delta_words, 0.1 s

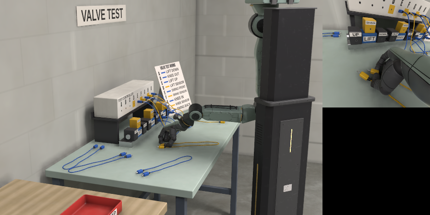R 9 750 2142, -36 91 -21, -50 0 86, 0, tips 22 41 128, 26 68 131, 8 53 80, -13 49 72. Base. Camera 748, 0 24 97, 100 1 0

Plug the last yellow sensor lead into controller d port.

R right 1 down 3 away 1 tipaway 0 close 1t502519491i502482489m500500497r500501498
